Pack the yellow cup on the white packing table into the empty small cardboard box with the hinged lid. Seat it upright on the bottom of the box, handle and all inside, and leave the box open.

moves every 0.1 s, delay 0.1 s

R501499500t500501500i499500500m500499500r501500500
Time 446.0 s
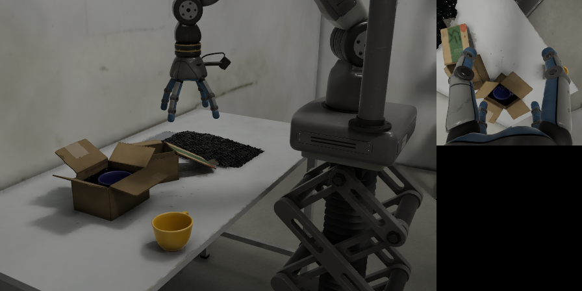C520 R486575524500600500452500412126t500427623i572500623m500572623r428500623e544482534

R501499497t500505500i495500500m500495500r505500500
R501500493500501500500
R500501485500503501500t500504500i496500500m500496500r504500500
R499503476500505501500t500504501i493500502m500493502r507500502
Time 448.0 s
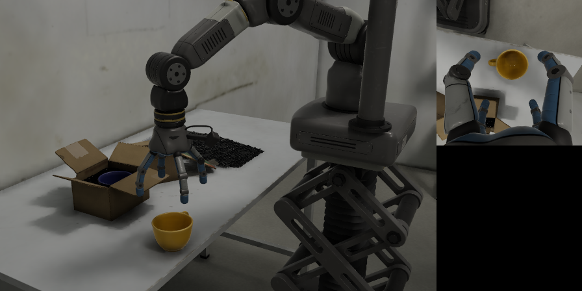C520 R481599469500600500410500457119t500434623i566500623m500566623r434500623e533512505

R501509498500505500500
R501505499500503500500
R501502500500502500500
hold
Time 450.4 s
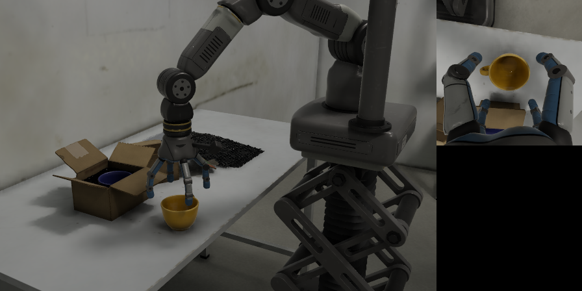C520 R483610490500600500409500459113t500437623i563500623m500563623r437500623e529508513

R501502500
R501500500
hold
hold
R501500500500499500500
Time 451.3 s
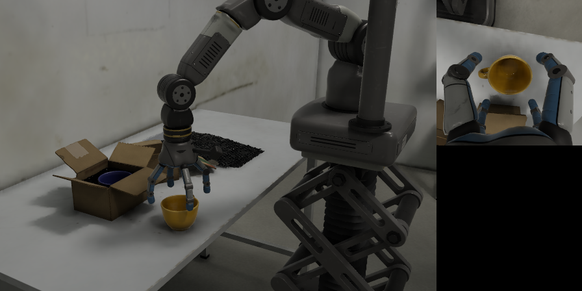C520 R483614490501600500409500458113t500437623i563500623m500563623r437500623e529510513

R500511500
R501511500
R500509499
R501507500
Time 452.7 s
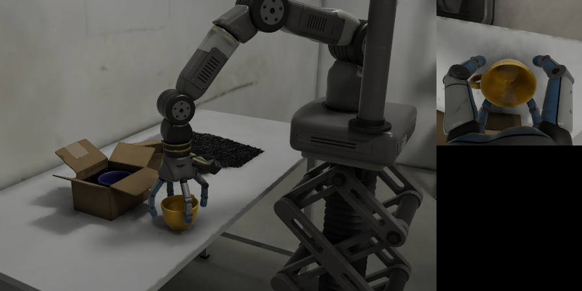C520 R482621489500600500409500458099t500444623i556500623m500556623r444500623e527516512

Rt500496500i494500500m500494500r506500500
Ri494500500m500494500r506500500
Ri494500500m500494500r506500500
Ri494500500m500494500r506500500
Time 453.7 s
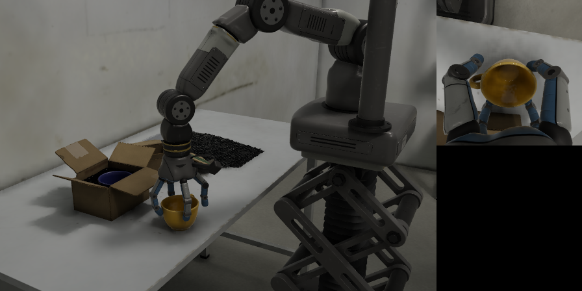C520 R482621489500600500409500458089t500440623i545500623m500542623r455500623e527516512

Rt500521499i479500496m500481496r521500496
Rt500527497i469500492m500470491r531500491
Rt500521497i468500491m500470491r532500491
Rt500517498i468500491
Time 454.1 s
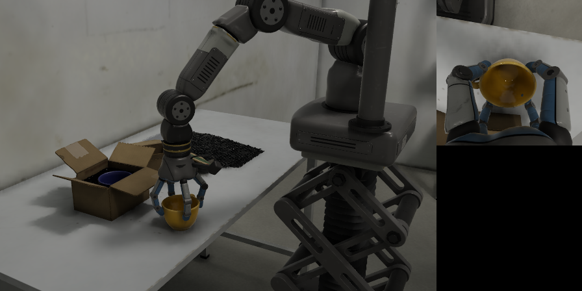C520 R482621489501600500409500458072t500454623i543500623m500539623r457500623e527516512

Rr532500491
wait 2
R501497500
R501495500501500501500
R501492500
R501488501
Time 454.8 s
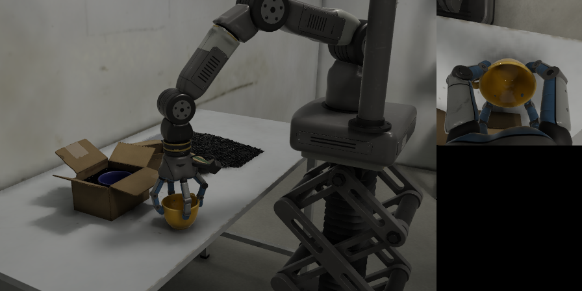C520 R482620489500600501409500458072t500453623i543500623m500539623r457500623e527516512

R502485501
R502483501
R501481500
R501479501
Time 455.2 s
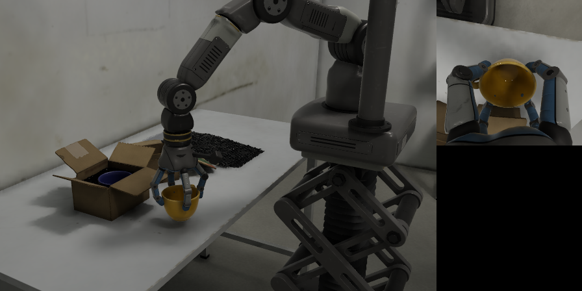C520 R483614490500600501409500458072t500453623i543500623m500539623r457500623e528512512

R501478502
R501477502500499500500
R502477504500497500500
R502476505500496500500
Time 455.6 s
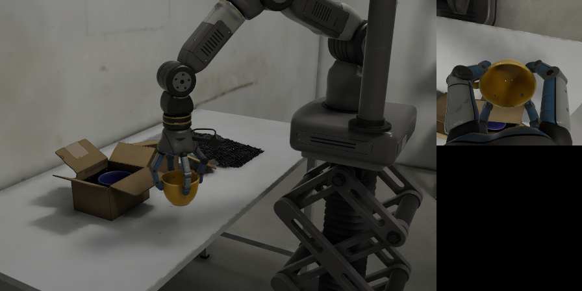C520 R483605490500600501410500457072t500454623i543500623m500539623r457500623e531506514

R501476506500494500500
R501476507500493500500i469501491r532501491
R501477509500492500500i469501491r532501491
R501478511500490500500i469501491r532501491
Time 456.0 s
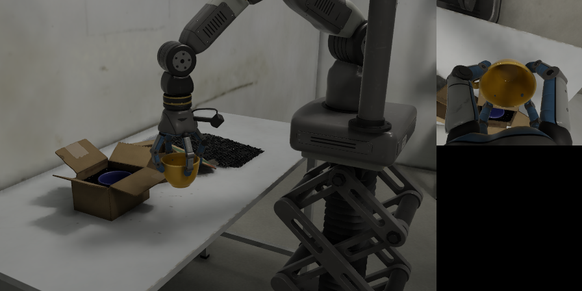C520 R483595493499600500414500449072t500453623i543500623m500539623r458500623e533499516

R501480512500489500500i469501491r532501491
R500481514500487499500i469502491r532502491
R499483517500486499500i469502491r532502491
R498484519500485500500i469502491r532502491
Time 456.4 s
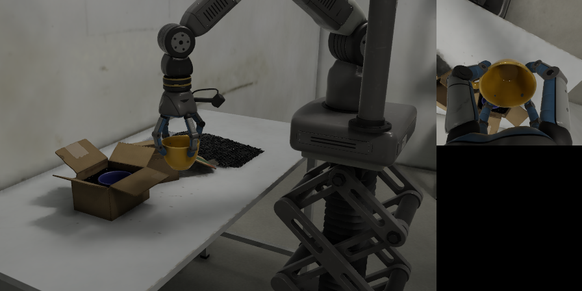C520 R482587499500600500425500434072t500453623i543500623m500539623r458500623e536494520

R498485522501484500500i469502491r532502491
R498486523501483500500i469502491r532502491
R498489524500483500500i469502491r532502491
R497490525500483500500i469502491r532502491
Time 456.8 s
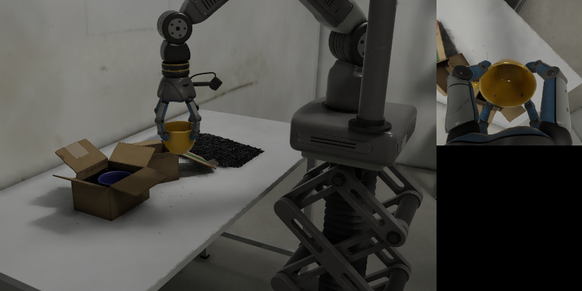C520 R481582508500600500443500418072t500453623i543500623m500539623r458500623e537491525

R495491527500482500500i469502491r532502491
R493492528500482500500i469502491r532502491
R492493531500482500500i469502491r532502491
R493495531500483501500i469502491r532502491
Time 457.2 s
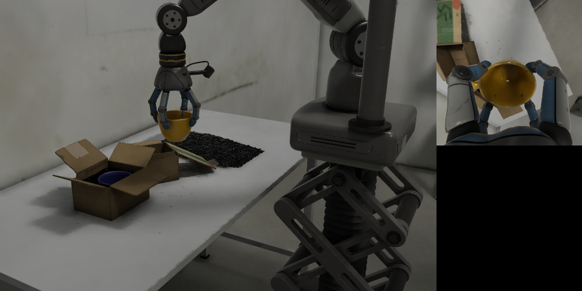C520 R477579520500600500467500405072t500453623i543500623m500539623r458500623e537489531

R492496531501483501500i469502491r532502491
R491496530501483500500i469502491r532502491
R490498529500483500500i469502491r532502491
R490500529500483500500i469502491r532502491
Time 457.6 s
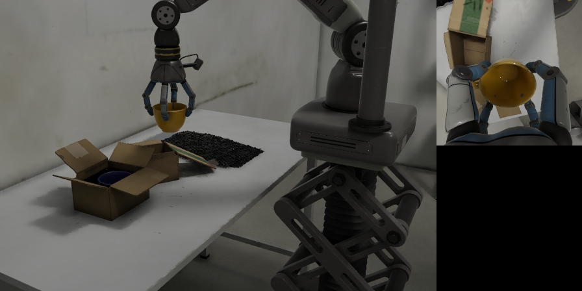C520 R473578533500600500493500400072t500453623i543500623m500539623r458500623e535490537

R491501527500483500500i469502491m500471490r532502490
R491502525501482500500i469503491r532503490
R491502524501482501500i469503491r532503491
R490503523500483501500i469503491r532503491
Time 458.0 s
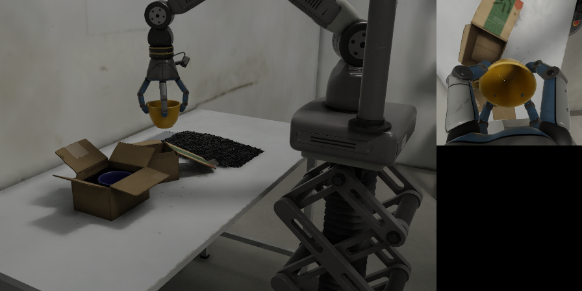C520 R468579545501600500520500402072t500453623i543500623m500539623r458500623e531494542

R491504521500483500500i469503491r532503491
R491504519500483500500i469503491r532503491
R492504516500483501500i469503491r532503491
R493505513500483501500i469503491r532503490
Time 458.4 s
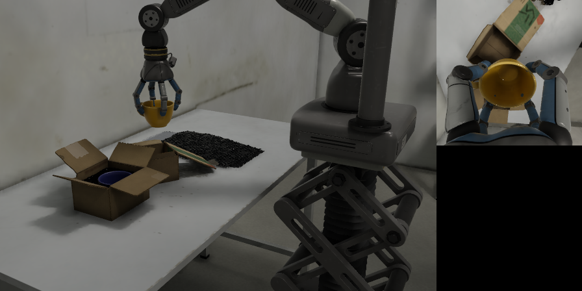C520 R463582553500600500544500410072t500453623i543500623m500539623r458500623e527500547

R494505511501483500500i469503491r532503490
R494505509501483500500i469503491r532503491
R494506507500482501500i469503491r532503491
R496506506500483501500i469503491r532503490
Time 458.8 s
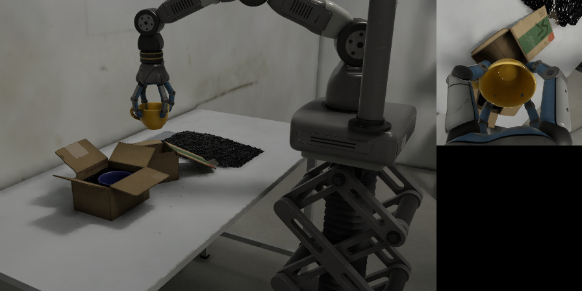C520 R460585558500600501566500425072t500453623i543500623m500539623r458500623e525506549

R497507505500484500500i469503491r532503490
R497506504500484500500i469503491r532503490
R498506503500485501500i469503491r532503490
R499506503500487501500i469503491r532503490
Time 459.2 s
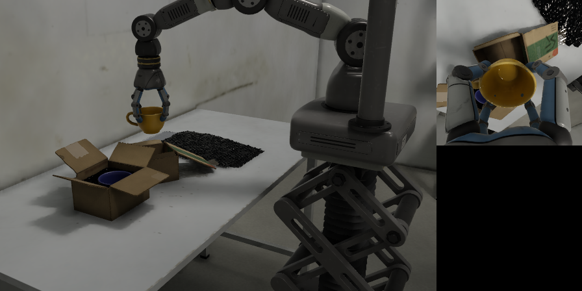C520 R458588560500600500583500444072t500453623i543500623m500539623r458500623e523510550

R500506503500489500500i469503491r532503490
R500505502500490500500i469504491r532504490
R501505501500491500500i469504491r532504490
R501504500500492500500i469504491r532504490
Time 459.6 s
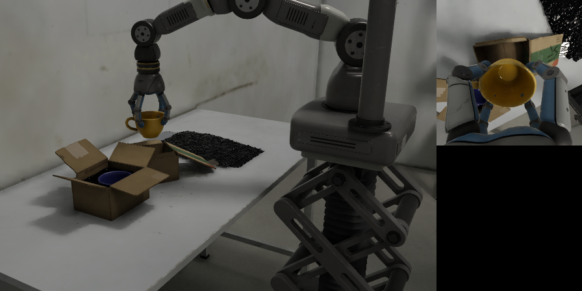C520 R457592560500600500591500459072t500453623i543500623m500539623r458500623e522513551

R501503500500494500500i469504491r532504490
R501502500500496501500i469504491r532504490
R501500501500497501500i469504491r532504490
R501499501500498500500i469504491r532504490
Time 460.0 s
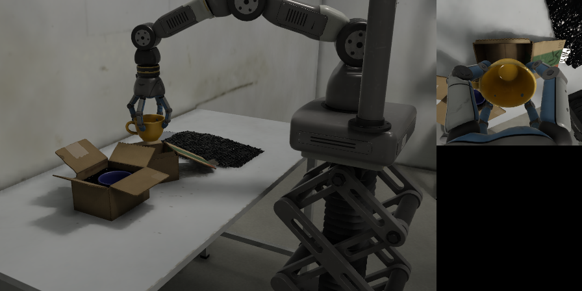C520 R457594560500600500594500466072t500453623i543500623m500539623r458500623e521514551

Ri469504491r532504490
Ri469504491r532504490
Ri469504490r532504490
Ri469504490r532504490
Ri469504490r532504490
R501500500i469504491r532504490
R501502500i469504491r532504490
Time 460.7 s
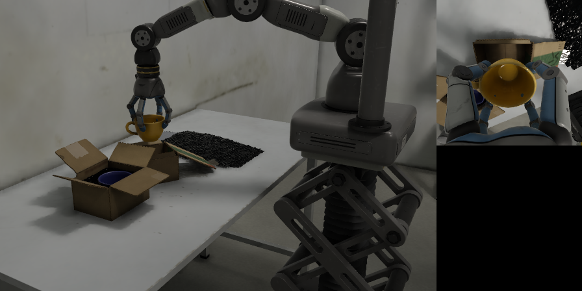C520 R457594560500600500595500468072t500453623i542500623m500539623r458500623e521514551

R501506500i469504491r532504490
R501509500i469504491r532504490
R501511500i469504491r532504490
R501513500i469504491r532504490
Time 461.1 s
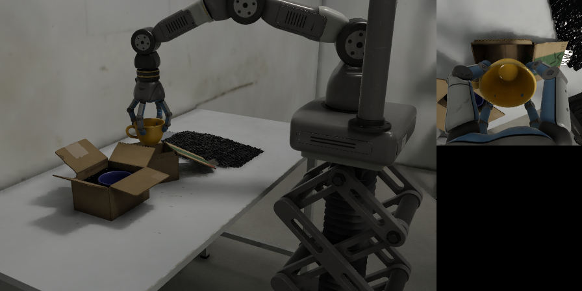C520 R457597560500600500595500468072t500453623i543500623m500539623r458500623e520516551

R501514500i469504491r532504490
R501515499i469504491r532504490
R501513500i469504491r532504490
R501511501i469504491r532504490
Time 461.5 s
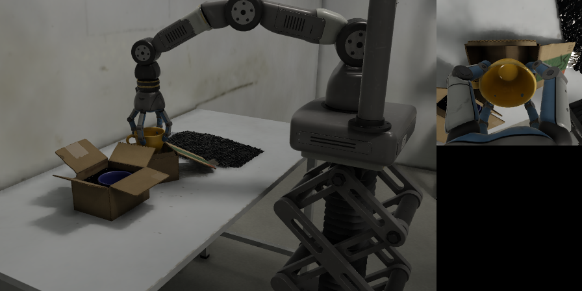C520 R456604560500600500595500468072t500453623i543500623m500539623r458500623e519520551

R501507501i469504490r532504490
R502504500i469504490r532504490
R502501500i469504490r532504490
Ri469504490r532504490
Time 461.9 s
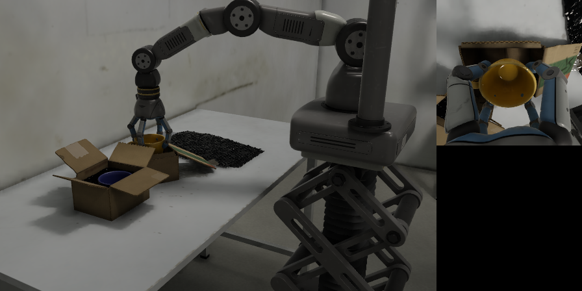C520 R456608560500600500595500468072t500453623i542500623m500539623r458500623e519523551

Ri469504490r532505490
Ri469505490r532505490
Ri469505490r532505490
R501501501i469505490r532505490
R501503501i469505490m500470489r532505490
R502504500i469505490r532505490
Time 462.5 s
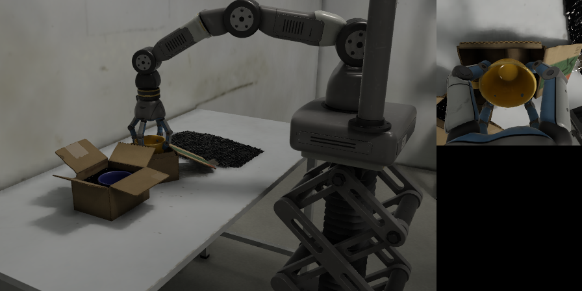C520 R456609560500600500595500468072t500453623i542500623m500539623r458500623e519524551

R502504500t500516498i469505490r532505490
R501504500i469505490r532505490
R500503500i469505490r532505490
R501503500i469505490r532505490
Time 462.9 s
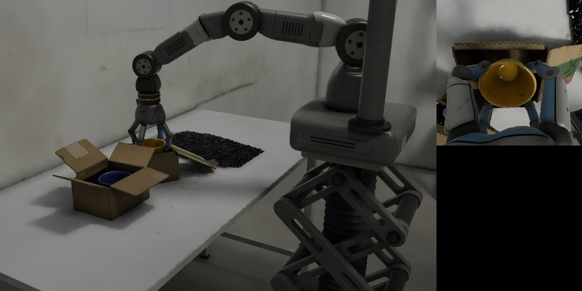C520 R457612560500600500595500468072t500453623i542500623m500539622r458500623e518525551

R501503500i469505490r532505490
R502504500i469505490r532505490
R501504500i469505490r532505490
R501504501i469505490r532505490
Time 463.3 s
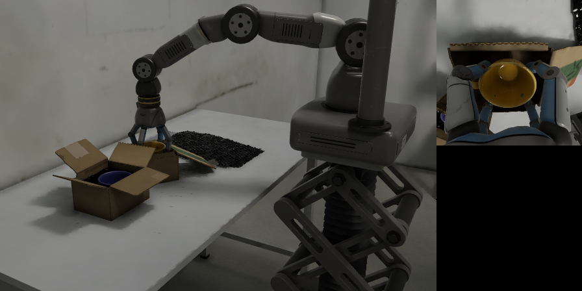C520 R457614560500600500595500468072t500453623i542500623m500539622r458500623e518527551

R502504501i469505490r532505490
R502504500i469505490r532505490
R502504500i469505490r532505490
R501504500i469505490r532505490
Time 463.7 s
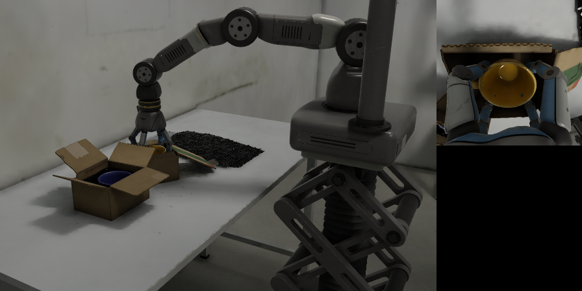C520 R457617560500600500595500468072t500453623i542500623m500539622r458500623e518529551

R501504500i469505490r532505490
R501503500i469505490r532505490
R501502500i469505490r532505490
R501501500i469505490r532505490
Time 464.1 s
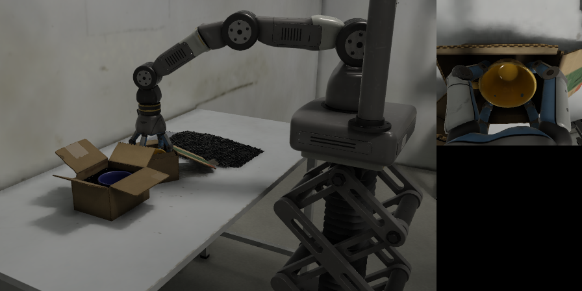C520 R457619560500600500595500468072t500453623i542500623m500539622r458500623e518531551

R501500500i469505490r531505490
R501500500i469505490r531505490
Ri469505490r532505490
R501499501i469505490r532505490
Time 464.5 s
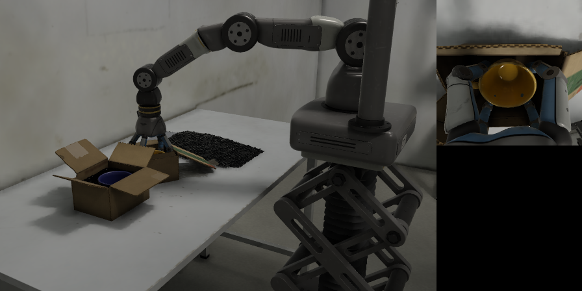C520 R457620560500600500595500468072t500453623i542500623m500539622r458500623e517532551

R501500501i469505490r531505490
R501501500i469505490r531505490
R501501500i469505490r531505490
R501498500i469505490r531505490
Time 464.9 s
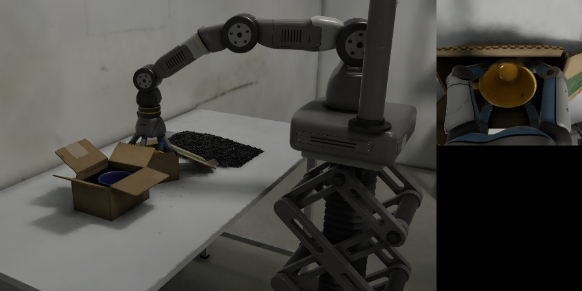C520 R456620560500600500595500468072t500453623i542500622m500538622r458500623e517533551

Ri469505490r531505490
Ri469505490r531505490
Ri469505491r531505491
Ri469505491r531505491
Ri469505491r531505491
Rt500510499i479503495m500479494r521503495
Rt500502500i495501500m500495499r505501500
Rt500498500i501500500m500501500r499500500
Rt500497500i503500500m500503500r497500500
Rt500494500i507500500m500508500r493500500
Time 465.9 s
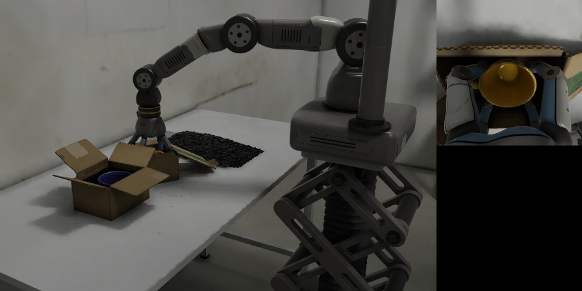C520 R456620560500600500595500468075t500452623i544500623m500540623r456500623e517533551

R501499500t500488500i513500500m500518500r487500500
Rt500493500m500516500
Rt500498500i507500500m500510500r493500500
Ri502500500m500503500r498500500
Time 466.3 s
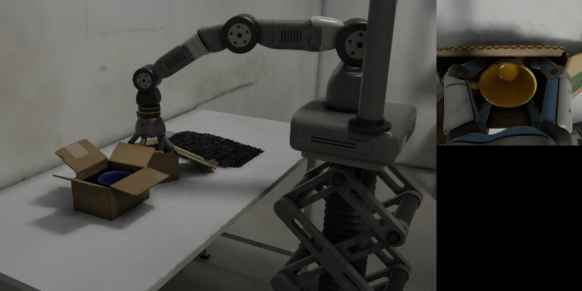C520 R456620560500600500595500468098t500442623i554500623m500553623r446500623e517533551

hold
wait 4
R502497501
R502495501
R501492501
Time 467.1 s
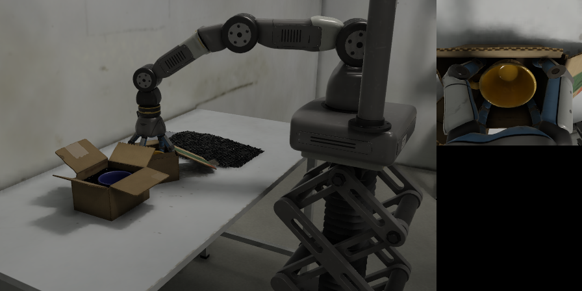C520 R456620560500600500595500468098t500444623i556500623m500556623r444500623e517533551

R501490501
R501489501
R501489500
R501487500
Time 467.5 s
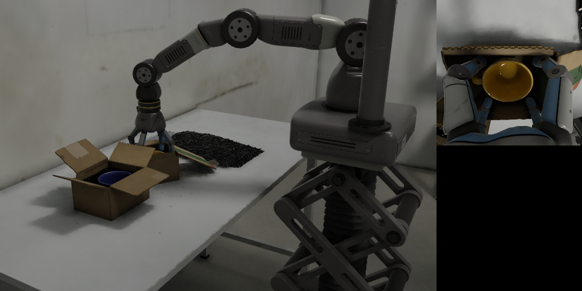C520 R456616561500600500595500468099t500444623i556500623m500556623r444500623e518530551

R501484500
R501482501
R502481501
R502480500
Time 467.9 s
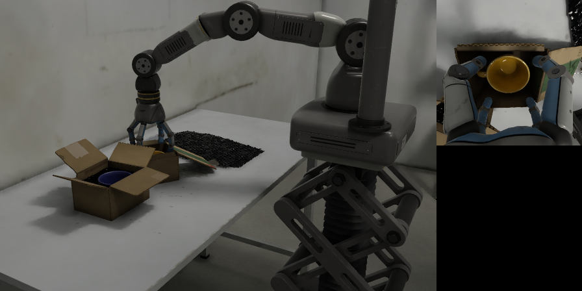C520 R456610561500600500595500468099t500444623i556500623m500556623r444500623e518525551

R502479500
R501478500
R501479500
R502487499
